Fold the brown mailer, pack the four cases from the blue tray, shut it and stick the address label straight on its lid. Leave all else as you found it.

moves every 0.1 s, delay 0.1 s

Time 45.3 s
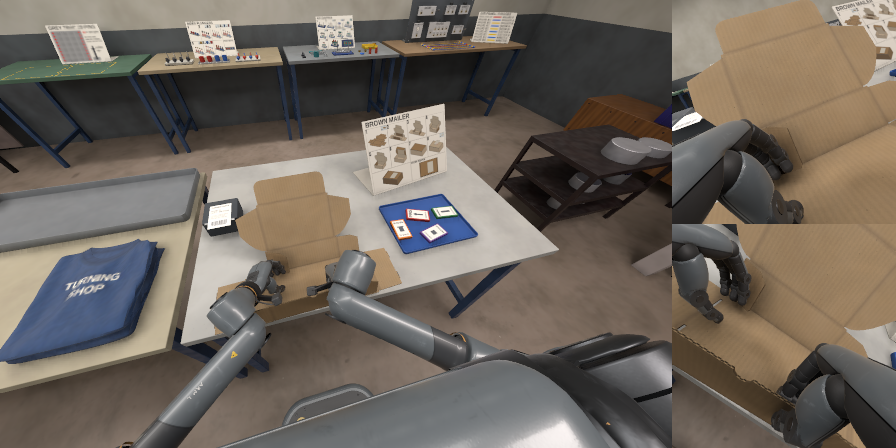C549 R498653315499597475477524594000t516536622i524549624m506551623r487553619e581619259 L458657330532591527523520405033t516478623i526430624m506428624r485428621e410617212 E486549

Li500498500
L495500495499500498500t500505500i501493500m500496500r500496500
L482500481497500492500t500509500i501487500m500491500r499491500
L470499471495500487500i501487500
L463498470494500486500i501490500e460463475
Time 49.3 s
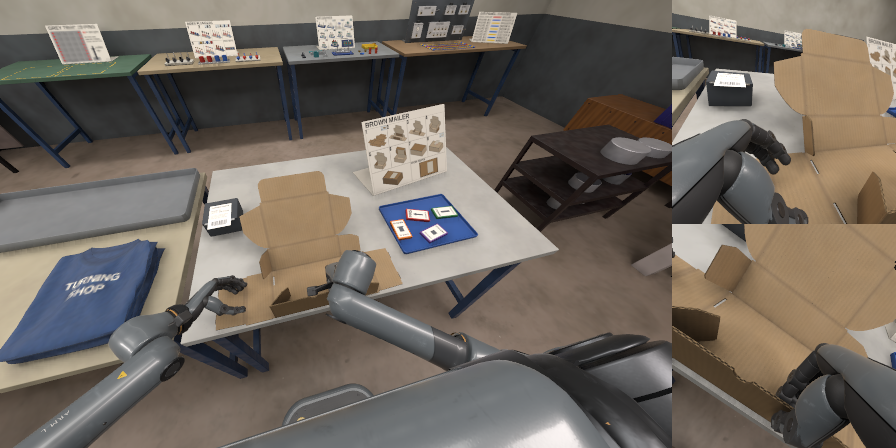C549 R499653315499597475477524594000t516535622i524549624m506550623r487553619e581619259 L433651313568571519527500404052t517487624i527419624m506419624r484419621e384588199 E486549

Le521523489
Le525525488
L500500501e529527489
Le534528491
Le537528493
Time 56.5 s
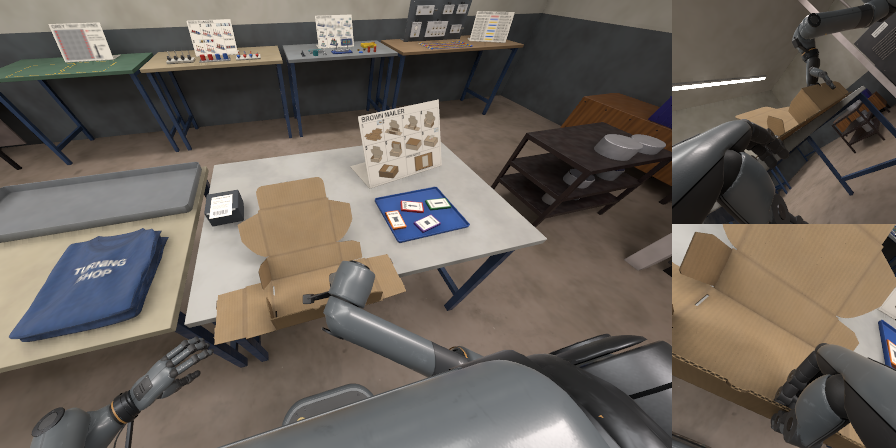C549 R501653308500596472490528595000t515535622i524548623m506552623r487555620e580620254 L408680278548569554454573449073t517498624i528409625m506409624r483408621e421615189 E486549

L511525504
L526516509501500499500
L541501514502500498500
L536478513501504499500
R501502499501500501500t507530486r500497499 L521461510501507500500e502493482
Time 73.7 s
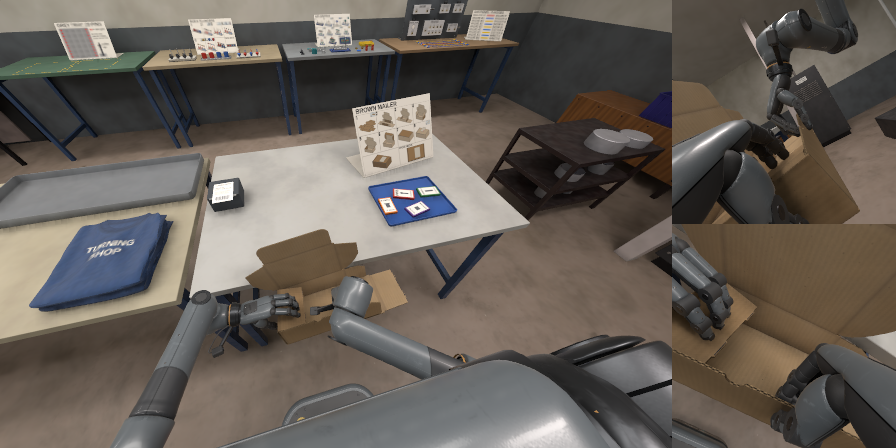C549 R502673306499594466488534593000t516536622i524548623m506551623r487553620e582619251 L462681308566575505429564470068t517495624i528410625m506410625r484412621e421622223 E486549

Li500503500
Li500503500
Lt500499500r500501500
L499501501499500500500t500495500i500501500r500505500
L499501501497500499500m500499500
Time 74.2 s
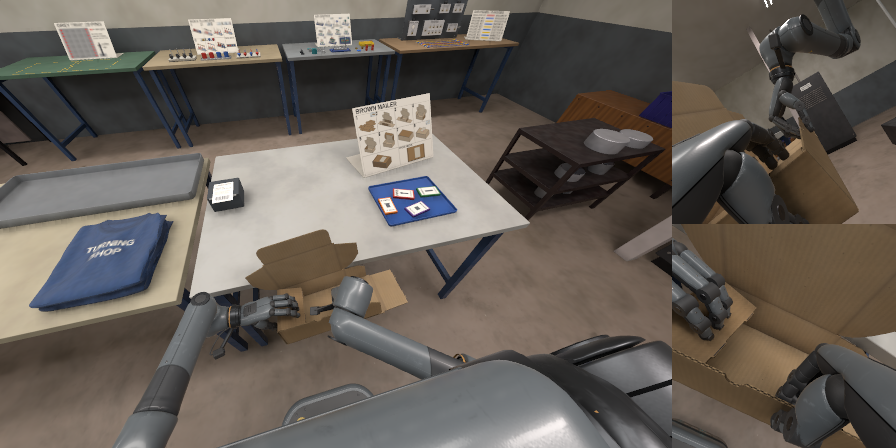C549 R502673306499594466488534593000t516536622i524548623m506551623r487553620e582619251 L462681308568573505431566470067t517495624i527411624m506411625r484412621e422622224 E486549

L499502501497500500500t500495500m500499500r500505500
L499503500499501502500t500499500i500503500m500501500r500500499
L498503500499501503500t501494500i500506501m500503500r500501500
L498502500499500503500
L498502499499500503500t500494500m500503500
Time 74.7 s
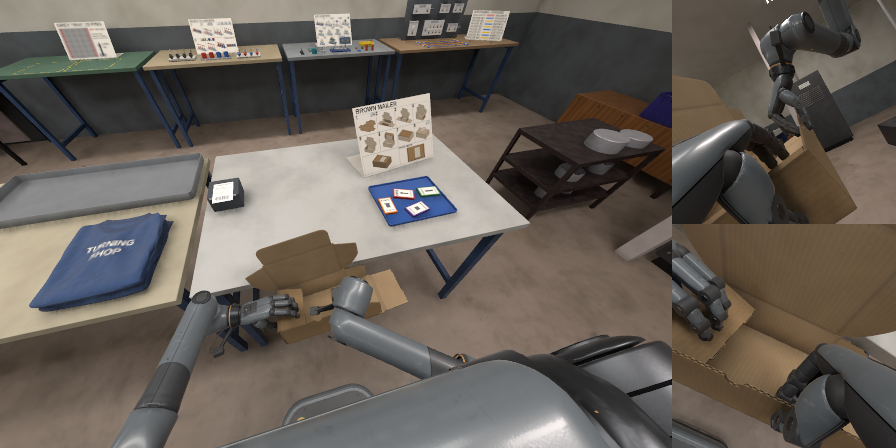C549 R502673306499594466488534593000t516536622i524548623m506551623r487553620e582619251 L461682308567574502430564469062t517490624i527412625m506411625r484415621e421622225 E486549

L498503499499501503500i500505500m500503500
L498503499499501503500i500506500
L499502500499501503500t500497500m500503500r500501500
L499502499499501504500t500497500i500506500m500503500
L498502499499500504500m500503500
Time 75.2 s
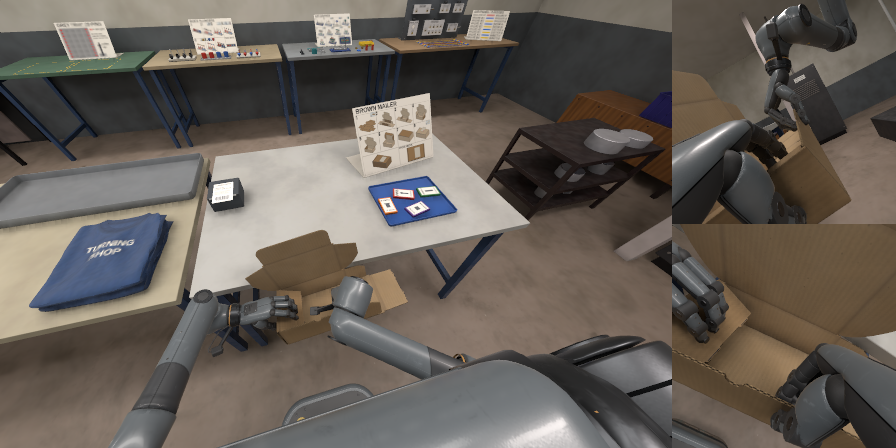C549 R502674306499594466488534593000t516536622i524548623m506551623r487553620e582619251 L460683307563578500426560468053t517484624i527415625m506414625r484416621e420622225 E486549

L498503499499500504500t500497499i500506499m500503499
L498503499499501504500t500497499i500506499m500503499r500501500
L498503499499501504500m500504500
L498502500499501504500t500498500i499506500
L498502500499501503500r500501500
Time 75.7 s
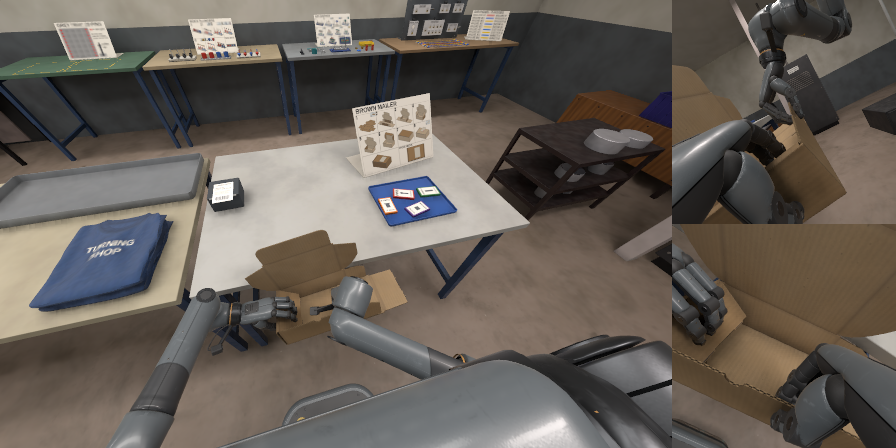C549 R501673306499594465488534593000t516536622i524548623m506551623r487553620e581619251 L460685307557582498422553468046t517480623i527418625m506417624r484417621e419621224 E486549

L499501500t500498500i500506500m500503500
Lm500503500
R500500500500500500500 L500500500t500498500i500506500m500504500r500501500
Lt500497500i499507500
Lt500496499i499507499m500504499r500501500
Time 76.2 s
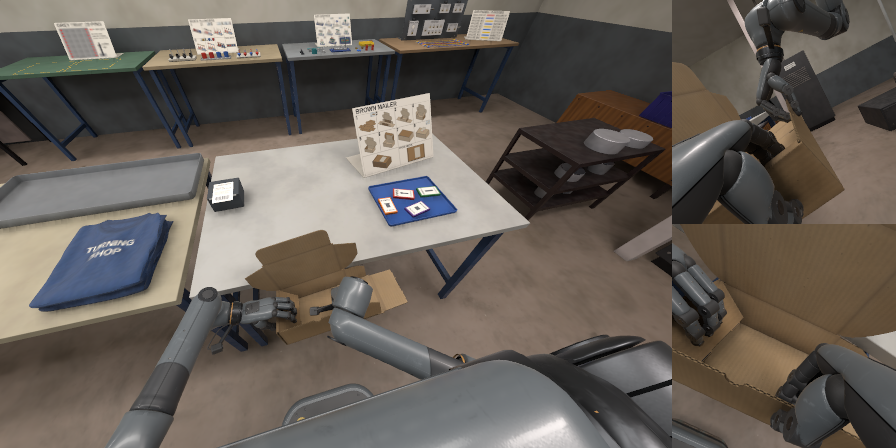C549 R501674306499594466488534593000t516536622i524548624m506551623r487553620e581620251 L460685307555584497420551469041t517477623i526421625m506420625r484418621e419621224 E486549

Lt500494499i499507499m500504499r500501500
Lt501493499i499508499m500505499r500502500
Ri498477486m500498500r500498499 Lt501492499
R501499502 L499500501500500502500t501491499i499508499m500504500r500502500
R501498503500500501500 L498501500499501505500t501490498i499508499m500504500r500502499
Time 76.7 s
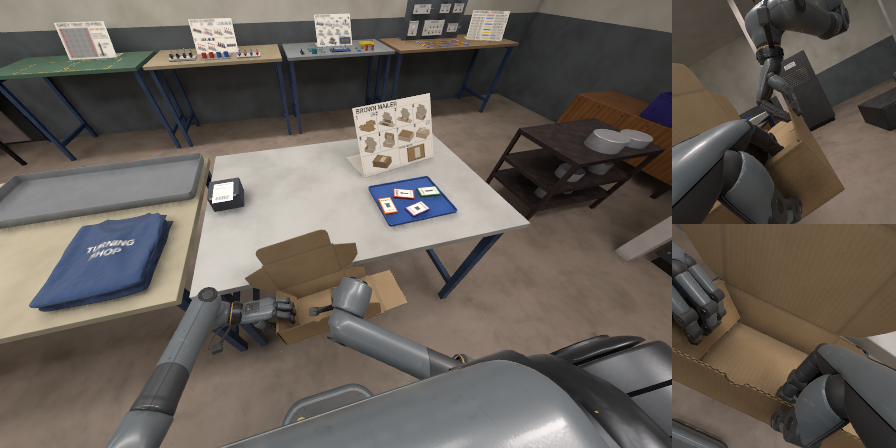C549 R502674306499594466488534593000t516536622i524548624m506551623r487553620e581620251 L459685307554584497420551469033t517474623i526425625m506424624r484420621e419621224 E486549

R500498503 L498502500498502507500t500489497i499509498m500505499r500502499
L499502500498501507500t500490498i499509498m500505499r500502500
R500499503 L499501500499501504500i499509498m500505499
R501499503500500501500 L500501500r500502500
Lt501493498i500507499m500503500r500502500
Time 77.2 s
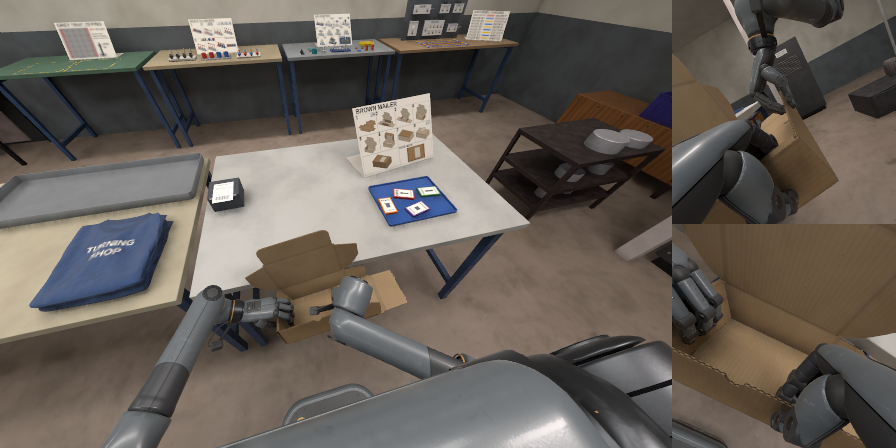C549 R502673306499594466488534593000t516536622i524548623m506551624r487553619e582620251 L458686307546589494415542469019t517466622i525432624m506430624r485423621e417621224 E486549

Li500507499m500503500r500502500
Lr500502500
Lt500493498m500503500r500502500
Lt500492498i500506499r500502500
Li500506499r500502500
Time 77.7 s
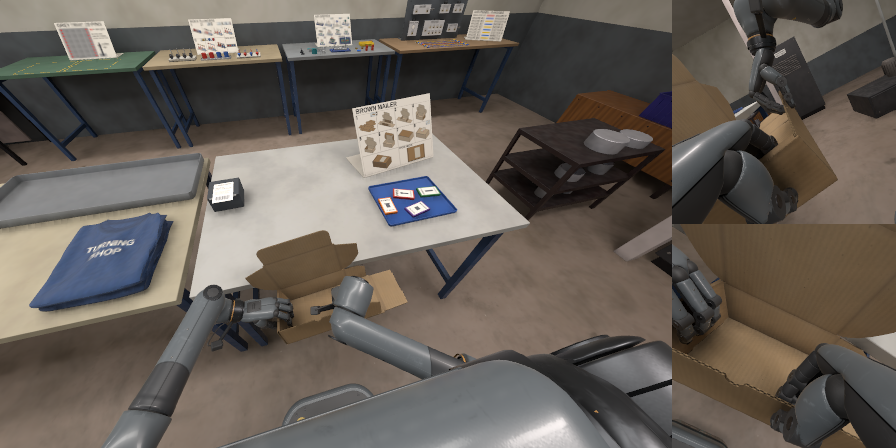C549 R502673306499594466488534593000t516536622i524548623m506551624r487553619e582619251 L458686307546589494414542469015t517465621i525434624m506433624r485425621e418621224 E486549

Lt501492498i500507499r500502500
Lt501491497m500503499r500502500
Li500507498
Lm500503499r500502500
R499499502
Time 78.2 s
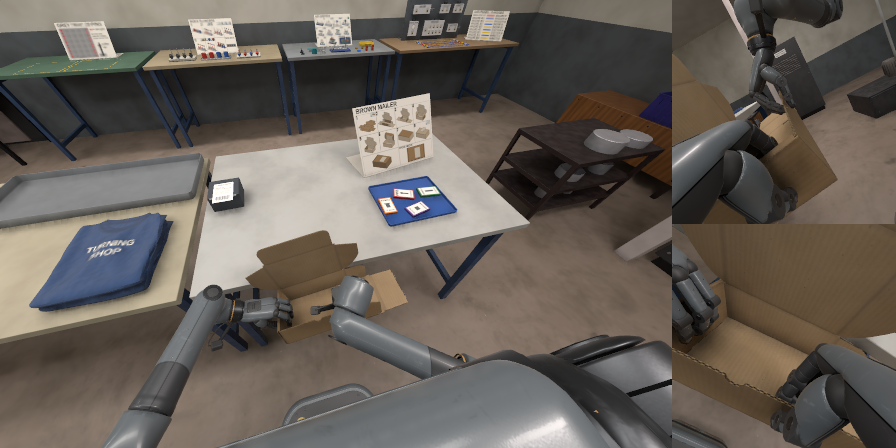C549 R502673306499594466488534593000t516536622i524548623m506551624r487553619e582619251 L458686307546589494414542469013t517464622i525435624m506434624r485428621e417621224 E486549

Lr500502500
R500493500 L500492498500500502500t502483494i499511497m500505499r500503500
R501482495501499502500 L500476493502499505500t503475490i499515495m500507498r500504499
R501474493502498502500 L500464491504499508500t503475489i499515495r500504499
R500471494503499502500 L500459496505500508500t503474488i499517494m500508497r500504499
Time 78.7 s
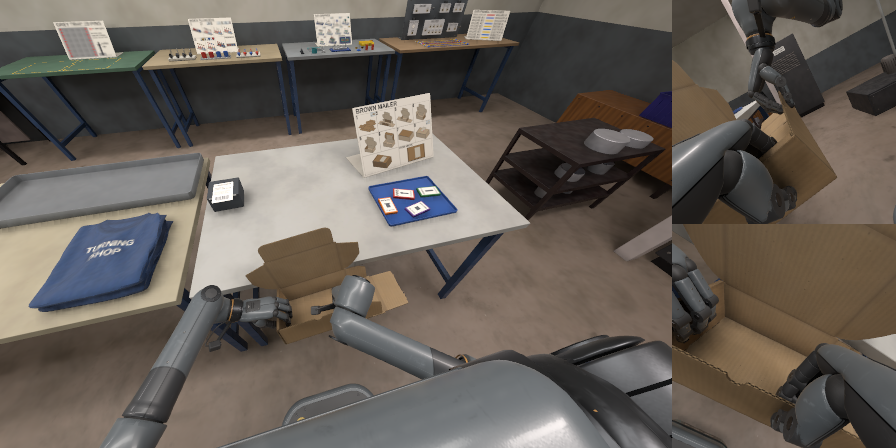C549 R502670305498594466487533593000t516536622i524548624m506551624r487553620e583619249 L458681305542591495413539469010t517462621i525436624m506435624r486432621e416620219 E486549

R499471498502500500500 L499458501505501508500i499518494m500509497
R497472501499499497500 L499459503505501508500t504474487i499518494m500509497r500503500
R495472502496499495500 L499460503505501507500t505474487i499517494m500508497
R496473500495500494500 L500463502505501505500t505473486i499518493r500503500
R496476501496500494500i498478487m500496498e484504520 L500470503505500503500r500503499
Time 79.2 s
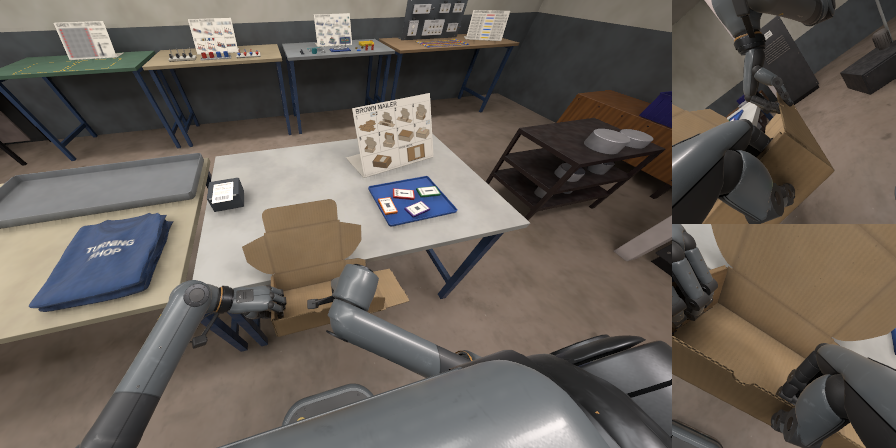C549 R502655305501594467487533594000t515536622i524548623m506552624r487553620e581620252 L456659305527596504408527472004t516460621i525440624m506439624r486436620e410617212 E486549

R496485505499499497500 L499483506504500501500r500504499
R496493508501499501500 L499492510
R496496509502500502500 L499494512
R495497515504499504500 L497496518501500499500
R493500526509499508500 L494500529
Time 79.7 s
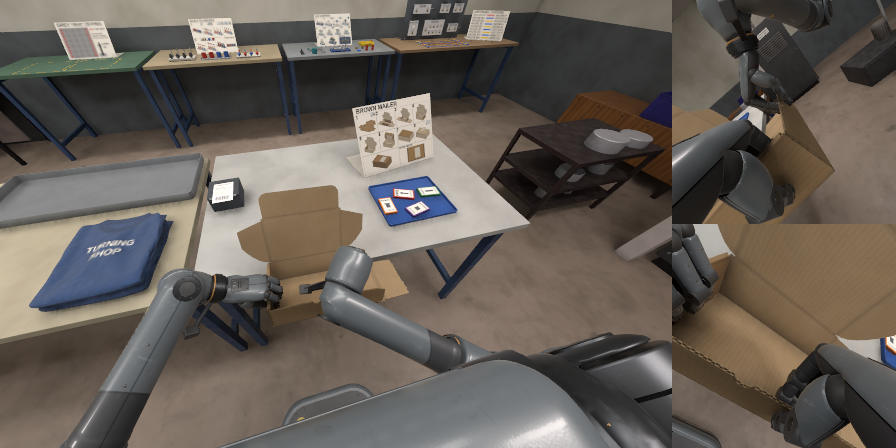C549 R501647308504594467488533593000t515536622i524548623m506552624r487553620e577620258 L455650309524597509407525474004t516460621i525440624m506439624r486437620e408616214 E486549

R491504537510500508500 L491504540e502501537
R490509550t507541481i499488493m500493496 L489509552500499500500e504500544
R492513552500500501500t506546480i499490495 L491513545498500499500
R501504506499500500500i500497500 L500504505499500500500t508471485i499514493m500510495r501509497 B500500500
R505502500t502561479
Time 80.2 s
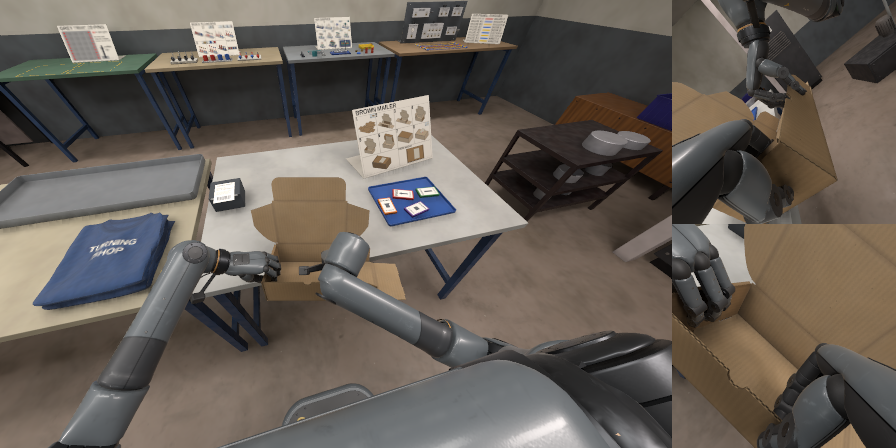C549 R494647324495597475483524596010t521511625i522531614m506543620r487551619e574620268 L451651329525596509407527475004t513460621i524443623m506437624r485430622e409615236 E486549

Rt505539482i498480487m500499500 Li499517493m500509497r500505499
hold
Rt506538482i498478485
hold
R499505499502499501500 L504503500501500500500
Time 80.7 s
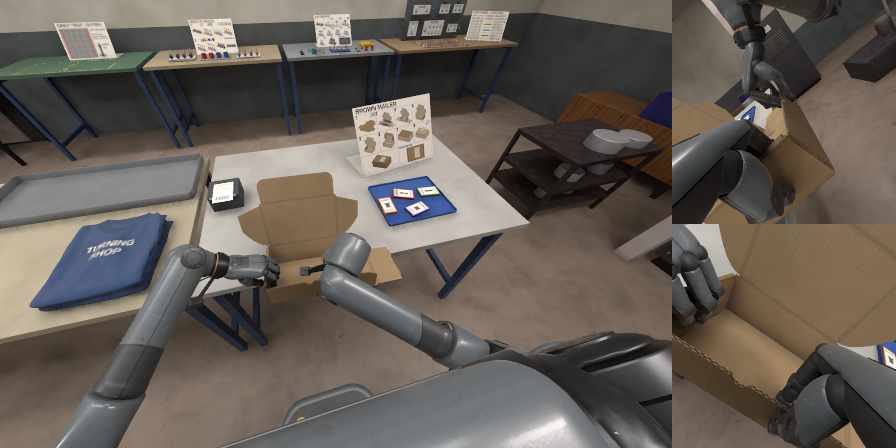C549 R496646322496597475484524596000t517531624i523543622m506545620r487551619e575620264 L451651324524597509407525474003t516460621i525441624m506439624r486436621e408616229 E486549

R500510497506498503500t507538482i498477485m500498499 L504505498503499500500
R499512495509498503500 L504507497505498501500
R499513495510498503500 L504507497505498501500
R498511501508498503500t508538483i498476484m500498500 L502506502503499500500t508470484m500507496r500505499
R496508510504498502500 L501504510502498500500
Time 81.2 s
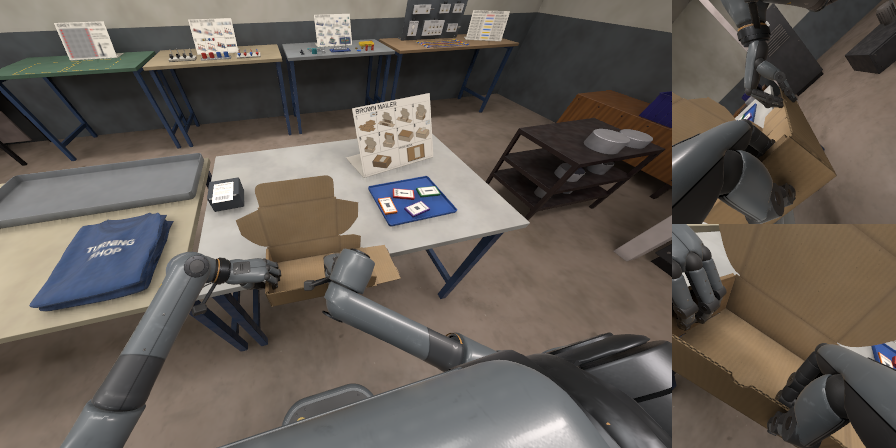C549 R496651321493599487482511598000t517531624i523543622m506545620r487551619e580619258 L451654323521597515407525473004t516461621i525442624m506439624r486436621e409617225 E486549

R495506516501497501500 L500503515
R494504517501497501500i498475483e498498514 L499503515501498499500
R495503511 L500502510500498499500
R497502503
Rt509538483i498474482m500499500
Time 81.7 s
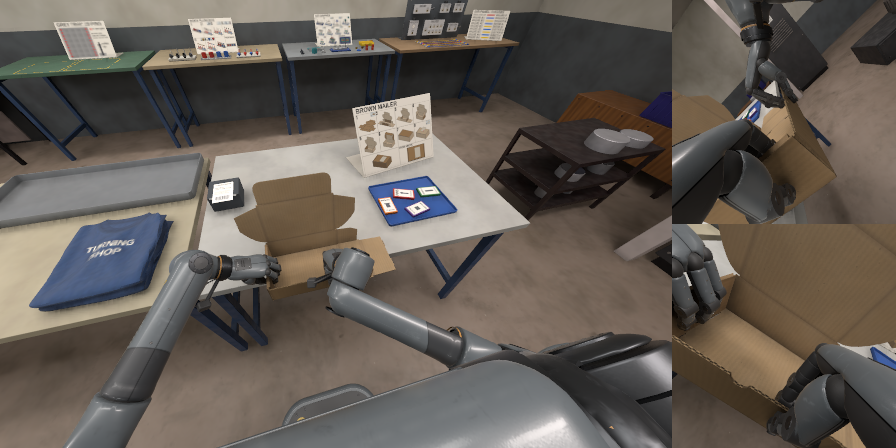C549 R495653328492599492478506597000t517530624i523542622m506545621r487551619e581618261 L450656329520596518407525471004t516461621i525442624m506439623r486437621e410617228 E486549

hold
hold
R498502499499499500500 L502500501494500498500t507477490i499512495m500505499r500504499
L502500501486501497500t507483493i499508497m500503500r500503499
L502500501482502496500t506487495i499506497m500501500r500502499
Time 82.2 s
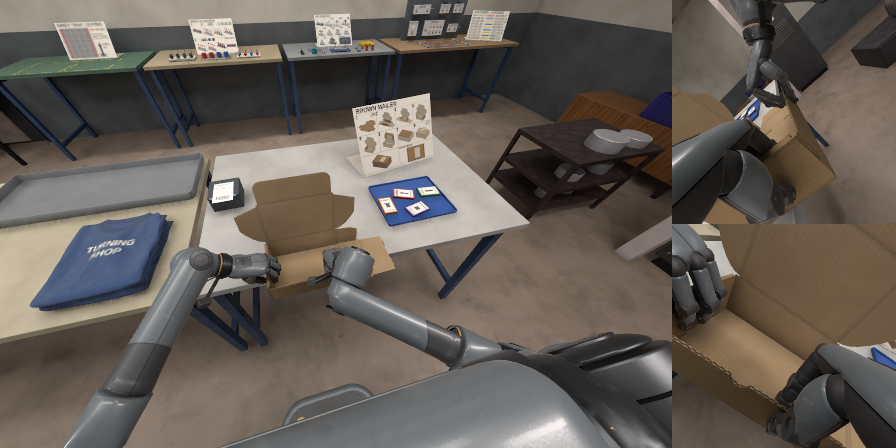C549 R495653329492599491477506597000t518530624i523542622m506545621r487551619e581618262 L450656329521597513408524470004t516461622i525442624m506439623r486437621e409616229 E486549

L502500501480502496500t506489496i500504498
Rt509538483i498473481 L502500500480502496500t505491497i500504498m500499500r500501500
L502500500480502496500t504492497i500503499r500499500
L503500500480502497500t503493498r500500501
L503499501480502497500i500502499m500501500
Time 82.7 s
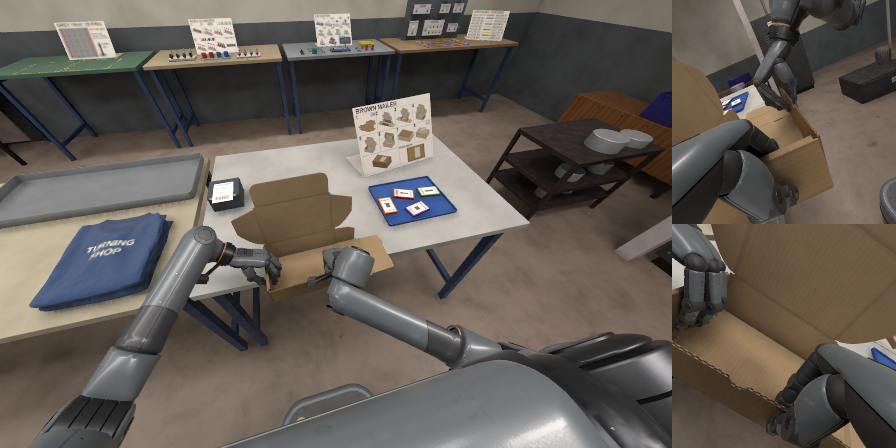C549 R495653328492599491477507597000t518530624i523542622m506545621r487551619e581618262 L450656327526594477408518466007t519463622i525441624m506438624r486438620e409612243 E486549

L502499501480502496500t502493498r500501500
L502500500481502496500i500501500r500502499
L502504500487501497500
L502509500m500499500
L502514499t502492498
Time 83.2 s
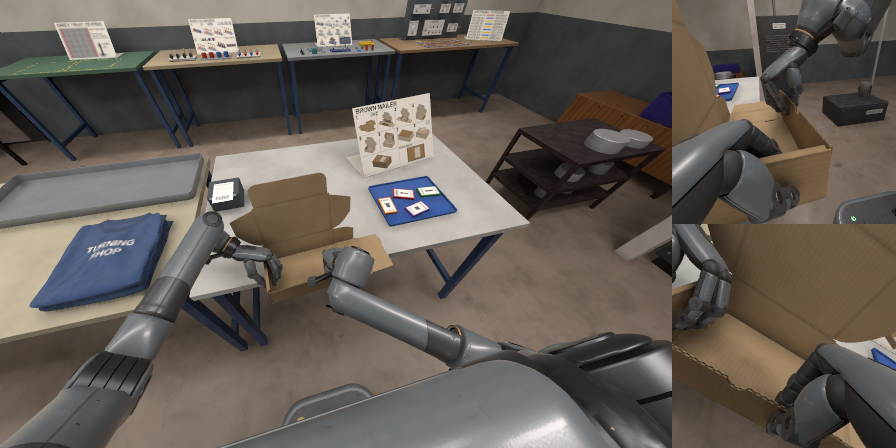C549 R495653329492599491477506597000t518530624i523542622m506545622r487551619e581618262 L450656327529582451407512465008t519464623i525441624m506439624r486439620e412608257 E486549

Rt510537483i498475482 L501519499t499494498r500499500
L501519498495500499500i500501499
L501518497
Rt509537484i498474481 L500515497
hold
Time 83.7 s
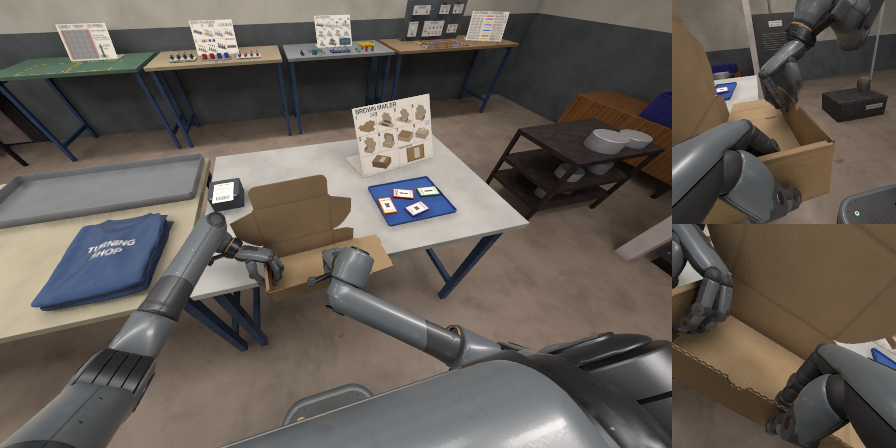C549 R495653329491599492477506597000t519530624i523542622m506545622r487551619e580618263 L450658328527584454406512467010t520467623i525442623m506438624r486438620e412607259 E486549

hold
Lt498488497i500502500m500501500
L500513497t500477491i499508497m500504498r500501500
Lt502465483i499515494m500508496r500503499
Lm500507497
Lt503466483i499514494r500503499
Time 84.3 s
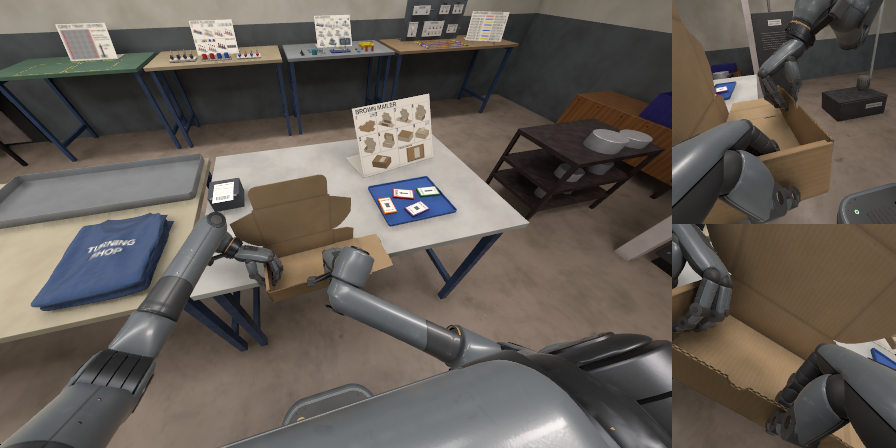C549 R495653329492599492477506597000t519530624i523542622m506545622r487551619e580618263 L450658328527585454406511467004t519465623i524445622m506443621r486440620e412608259 E486549

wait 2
Lr500501500
Rt507528490i498479487m500499500
Rt502510498i499493496m500499500 Lr500501500
R497502500t500499500i500501500m500501500r500501500
Rt500499500i500502500m500501500r500502500 Lr500501500
R498501500t501499500m500502500r500503500
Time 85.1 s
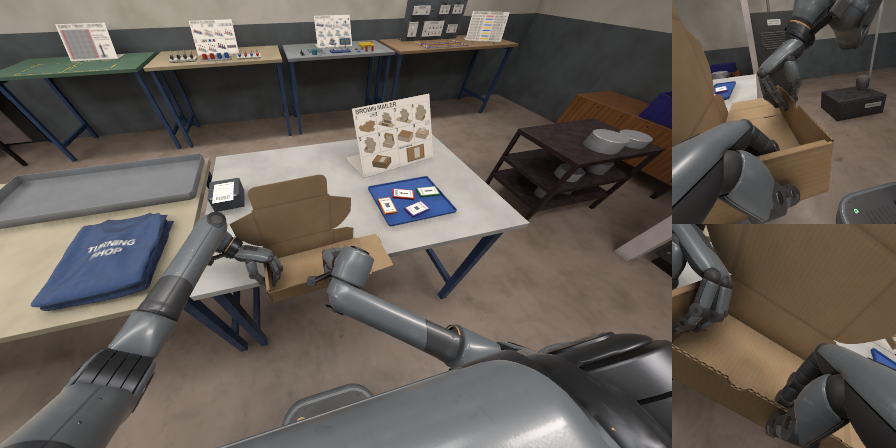C549 R495653329492599492477506597000t518528625i523544622m506546622r487551619e580618263 L450658328526585454406511467004t520464623i524444623m506444622r486443619e412607259 E486549

Rt501498500i500501500m500503500r500503500 Lr500501500
R501501501499500502500t500496499i501509501m500509500r499506501
R512502505497499509500t499494499i502520501m500517502r499511501 Lr500502500
R525503510496498517500t499491499i502525501m500520502r499516502
R531503512496498522500t499494500i502521500m500515502r499512501
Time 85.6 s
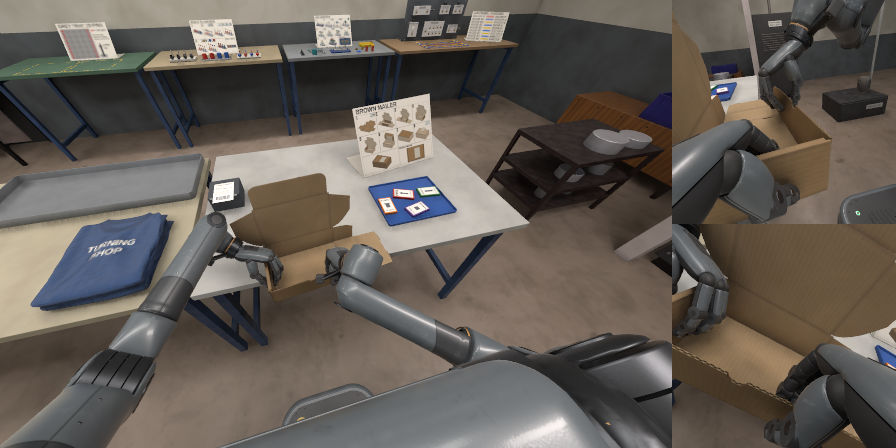C549 R498652330482598489476507597020t518523624i525559624m506560623r486561620e583618261 L451658328527584454407512467003t520463622i524443623m506443622r487443620e412608259 E486549

R532502512495498523500t499499500i501509501r499508501
R531502512495498522500i500501501 L499512497
R530503512495498522500m500501500
R528503511496499521500t500501500
R526503511496499519500
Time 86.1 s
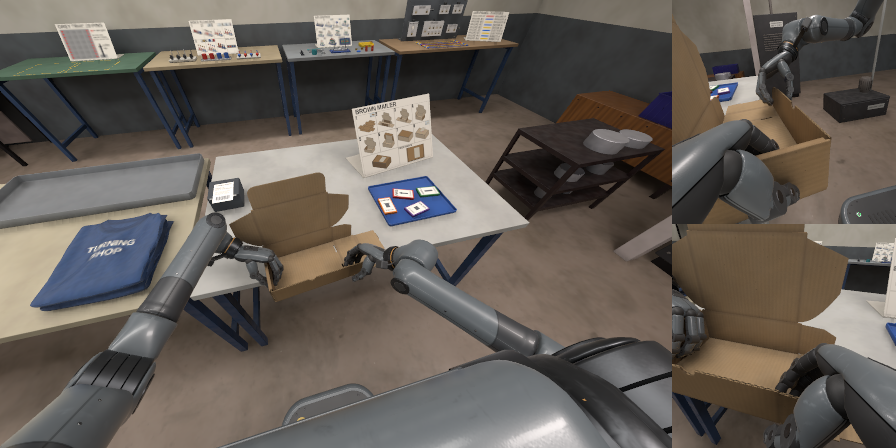C549 R514653335445581480470502595034t517521624i526572625m506571625r485572621e602606252 L451658328528584454407512466003t520463622i524443623m506443622r487444620e412608258 E486549

R514502519497499513500e516478521
R497501532498500506500e497497529
R480501533e483512527
R468501524e477519522
R463501511t501502500e477521512
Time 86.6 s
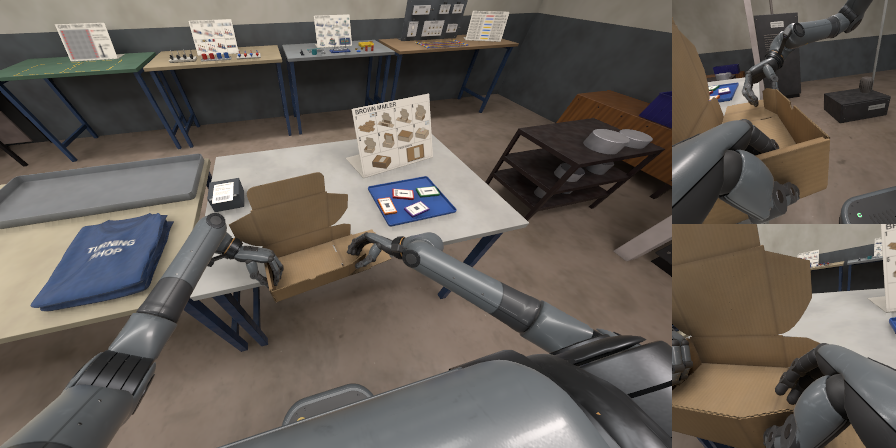C549 R513653346432570477469500595036t516519624i526572625m506572624r485572621e605600262 L451658328528584454407513466003t520462622i524442623m506443622r487443620e412608258 E486549

R461502498t502503500e478521501
R462503484500501500500t507508500e480521490
R469503476t507508499i500497499
R490503487501502497500t503501500i500500499
R508504509502501493500t502498500
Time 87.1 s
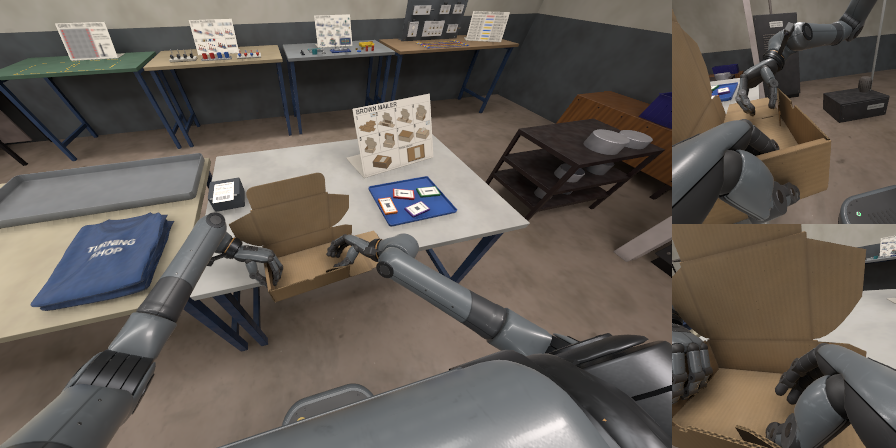C549 R498652342433571478468500595030t516525623i526571624m506572625r485572621e597609263 L451658328528584454407512466003t520463622i524443623m506443622r487443620e412608258 E486549

R521504522503500490500i500501501
R529502522503500489500t501497501
R531496520500500489500t500498500
R531489524495500489500t499499500
R531486528492499489500
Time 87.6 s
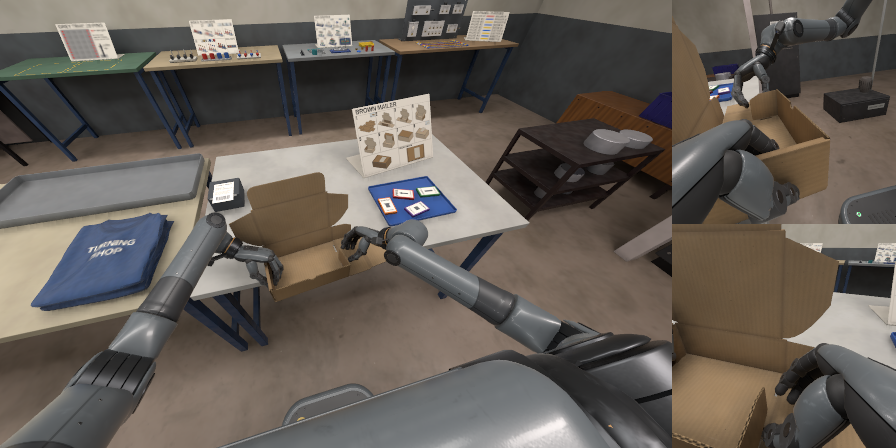C549 R512652352448583479469504595034t518521624i526572625m506572625r485572621e599605267 L451658328528584454407512466003t520462622i524443623m506443622r487443620e412608258 E486549

R531488530491499489500
R526493534491499489500
R518499539491498489500
R505505543492498489500
R492511543492499489500
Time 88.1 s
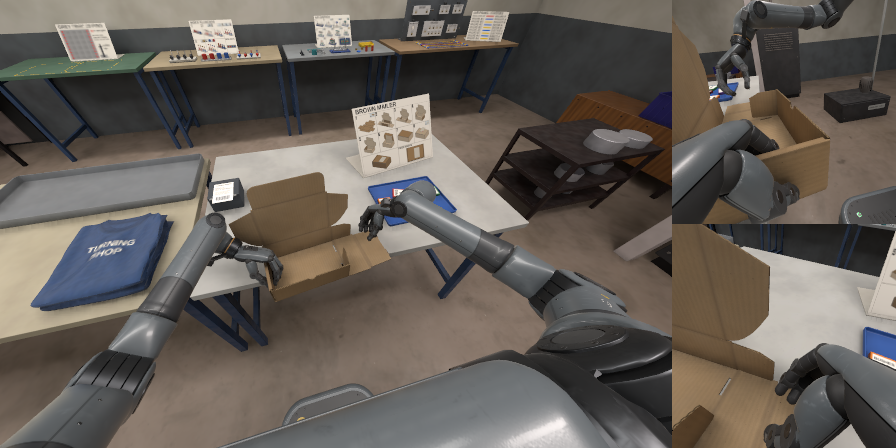C549 R526648369465587464469526592034t517521623i526572625m506572625r485572621e599594285 L450658328528584454407512466003t520462622i524443623m506443622r487443620e412608258 E486549

R482512528494500492500
R474508506498500496500
R471506492
R470505488
R483506480
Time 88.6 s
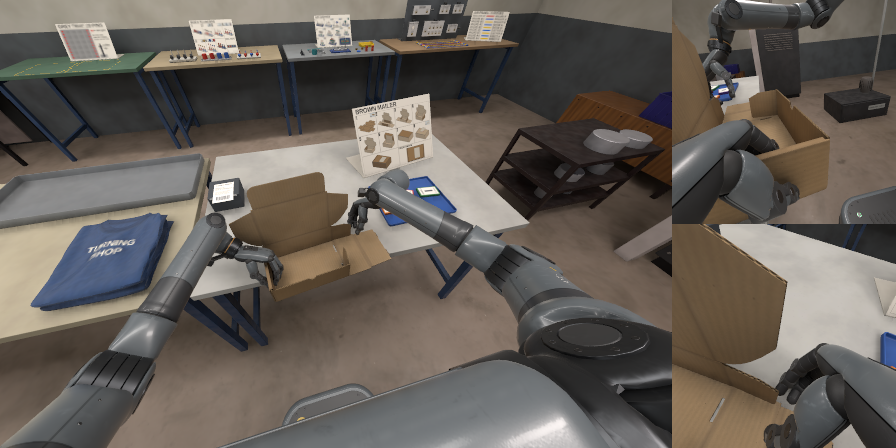C549 R515652375474587458471535589034t517521623i526572625m506572625r485572621e585594299 L451658328528584454407512466003t520462622i524442623m506443622r487443620e412608258 E486549

R501508466i500500499
R507509460505500502500
R498509461512500504500
R486507466516500506500
R476507472518499506500i500498500
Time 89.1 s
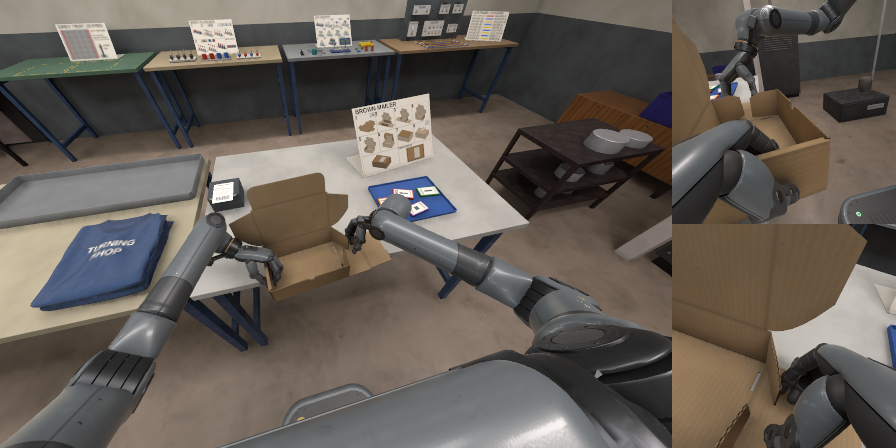C549 R512655357470591469470522593034t517521623i526573624m506572625r485572621e594599285 L450658328528584454407512466003t520462622i524443623m506443622r487443620e412608258 E486549

R470508481518499506500
R467508491518500507500
R468508501517500507500
R471509508515500505500
R479507509510500503500
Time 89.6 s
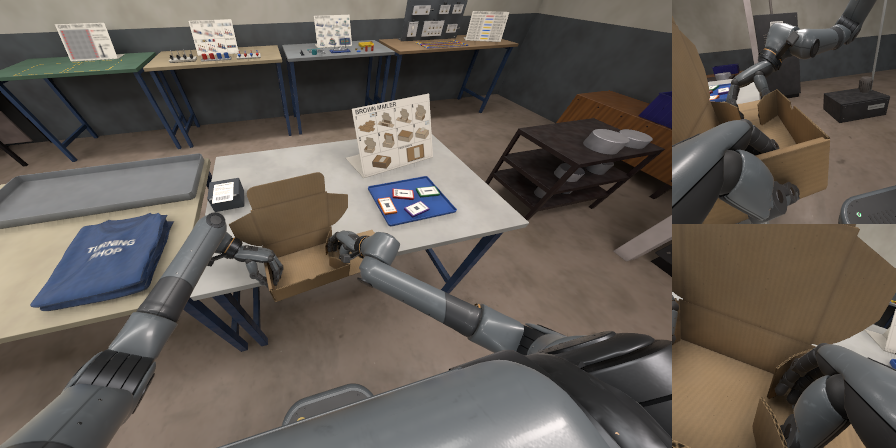C549 R497658352460592500470487594033t517521623i526571624m506572625r485572621e590611268 L451658328528584454407512466003t520462622i524442623m506443622r487443620e412608258 E486549

R489505506505499502500
R506498500500499504500
R524490491495499508500
R537488492493498511500i500501501
R544491502492497512500
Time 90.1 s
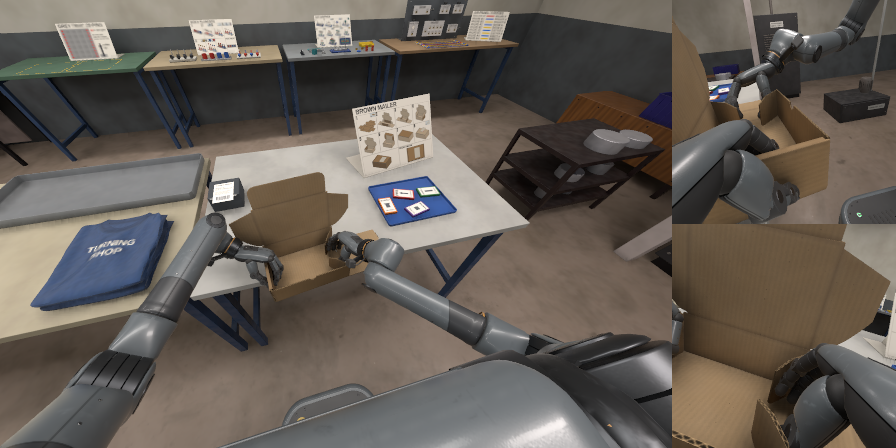C549 R500656350451587502470481594033t517521623i526571624m506572625r485572621e591612264 L451658328528584454407513466003t520462622i524442623m506443622r487443620e412608258 E486549

R545494511492497512500i500501500e546444522
R545496515492497512500
R535497514494499508500
R519498510
hold
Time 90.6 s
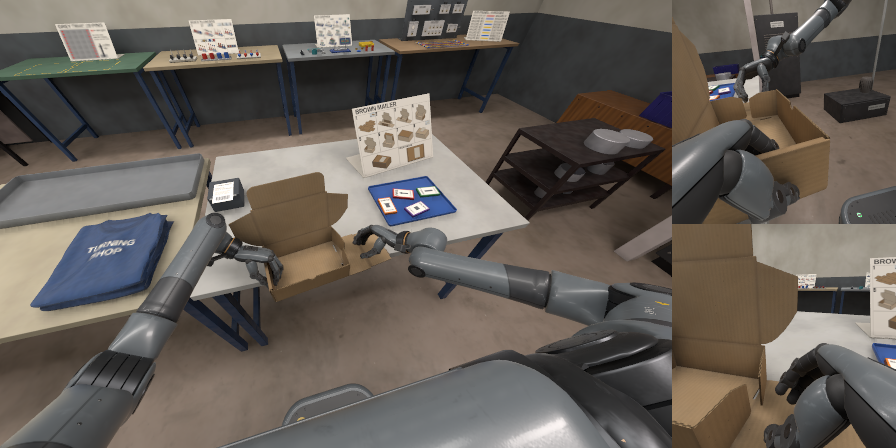C549 R521652354435576490470486594034t517521623i526572625m506572625r485572621e612583275 L451658328528584454407513466003t520462622i524442623m506443622r487443620e412608258 E486549

R499502502
R499502503500500500500
R496502504498499498500
R490502508494498490500
R486503513492498484500
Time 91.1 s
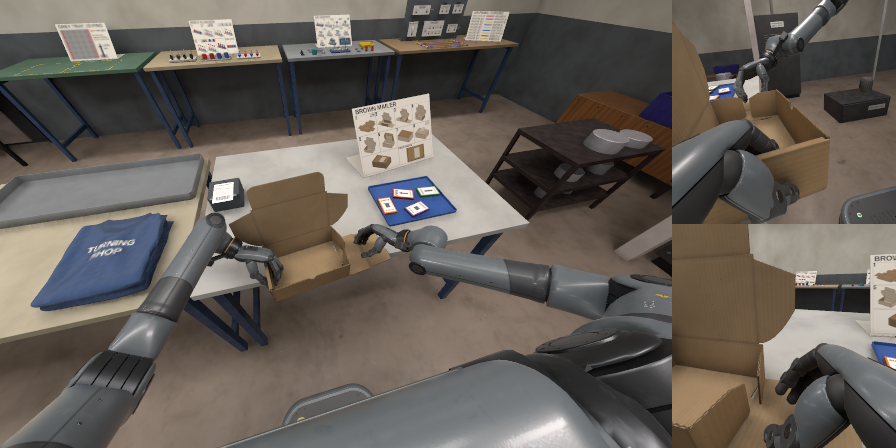C549 R520653355438577488468490594034t517521623i526572625m506572625r485572621e612581277 L451658328528584454407513466003t520462622i524442623m506443622r487443620e412608258 E486549

R483504515491497482500
R483504515490497481500
R484504515491497481500
R482504507496498485500
R477506491507499495500
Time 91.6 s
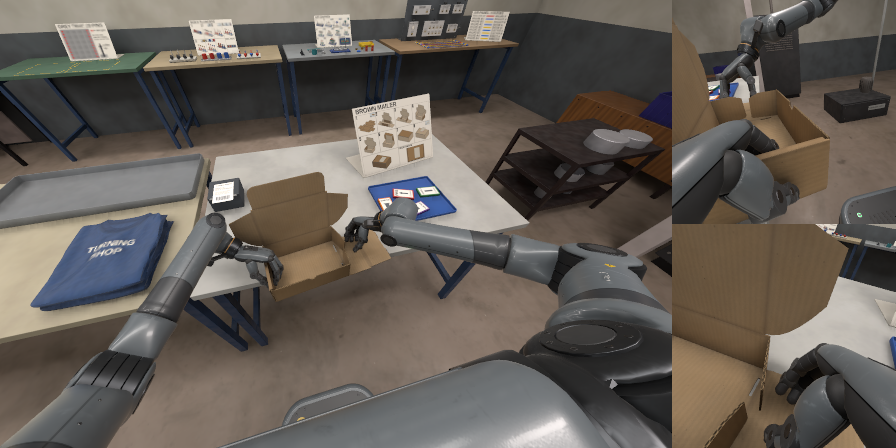C549 R512655361467590471464516592034t517521623i526572625m506572625r485572621e602582292 L451658328528584454407513466003t520462622i524442623m506443622r487443620e412608258 E486549

R473508481516500504500
R470508485518500508500
R469507494517499508500
R471507503515499507500
R476507508512500505500
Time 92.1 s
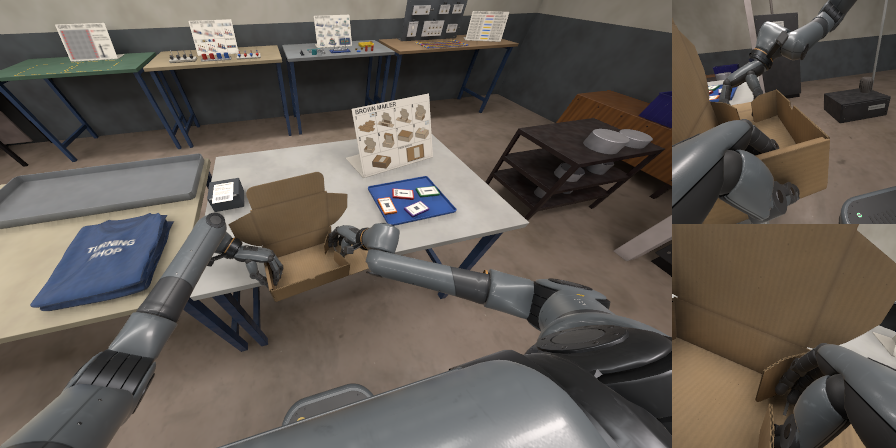C549 R498658356461592496464489592034t517521623i526572625m506572624r485572621e597597284 L451658328528584454407513466003t520462622i525442623m506443622r487443620e412608258 E486549

R483506509506500503500
R488503508502500502500
R493502506m500501500
R503499500499499502500
R520492491496498506500m500502500
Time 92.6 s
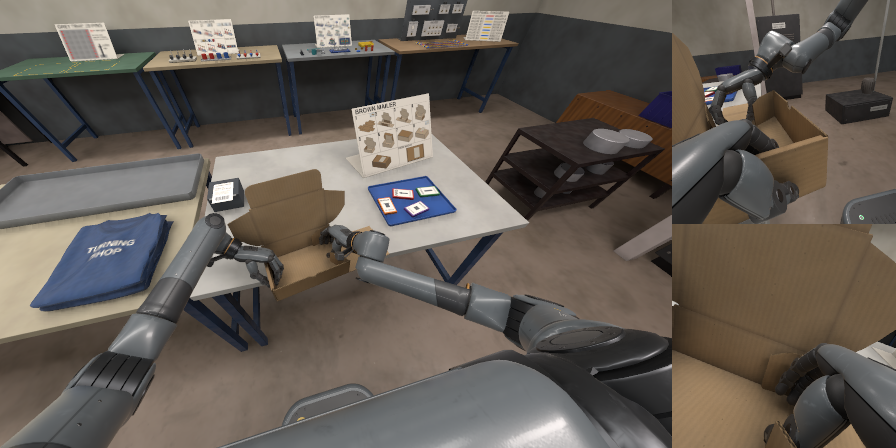C549 R492659359457590504465479591033t517521623i526572625m506571624r485572621e590606280 L451658328529584455407513465003t520461622i525441624m506442622r487443620e412608258 E486549

R536487490493497509500
R545489498491497511500
R546492508491497512500
R543495515492498511500
R540496517493499509500m500499500
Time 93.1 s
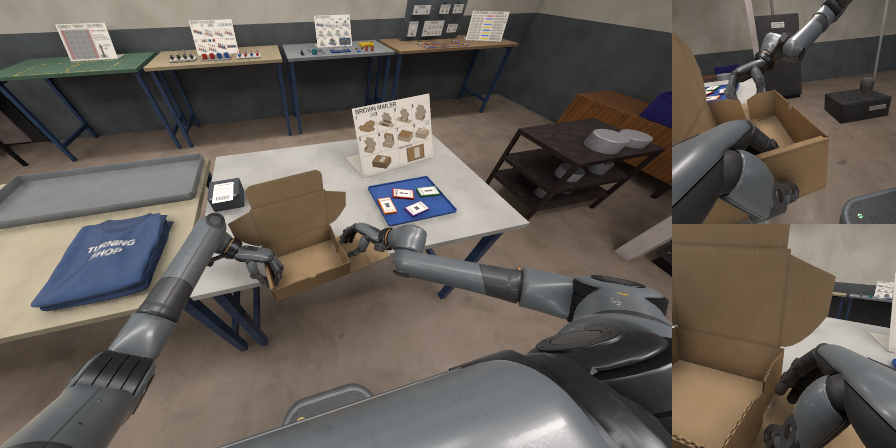C549 R511653357441580491464484592034t517521623i526572625m506573624r485572621e606588281 L451658328529584454407513465003t520461622i525441624m506442622r487443620e412608258 E486549

R527498513496499505500
R511500507498500502500
hold
hold
hold
hold
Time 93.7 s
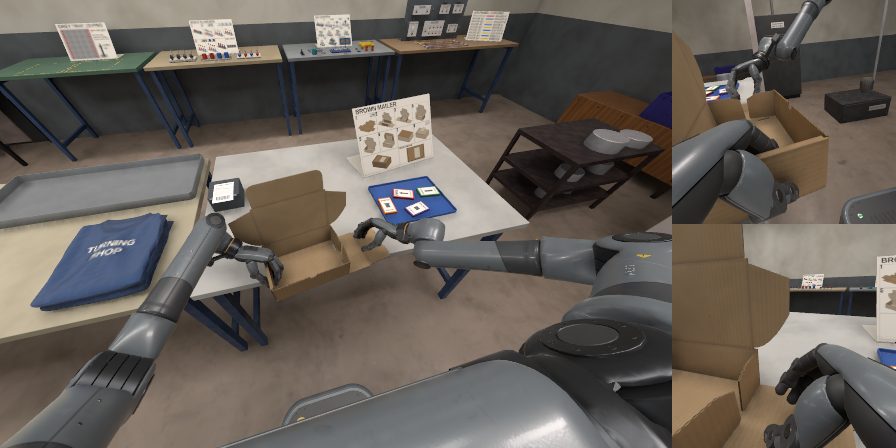C549 R521652360436575486464486592034t517521623i526572625m506572624r485572621e609571289 L451658328529584454407513465003t520461622i525441624m506442622r487443620e412608258 E486549

R498501502
R498501503
hold
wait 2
Re500506497
hold
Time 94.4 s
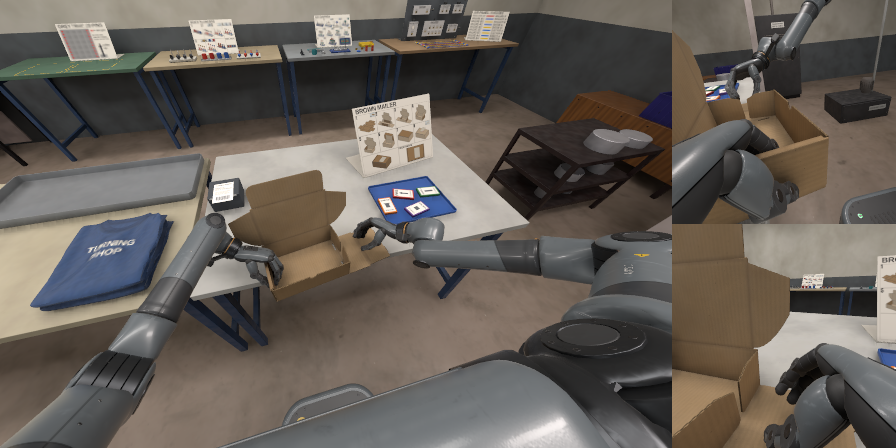C549 R520652360436575486464486592034t517521623i526572625m506572624r485572621e609571289 L451658328529584454407513465003t520461622i525441624m506442622r487443620e412608258 E486549

Re500510495
hold
Re500511494
Re500511493
Re499512493
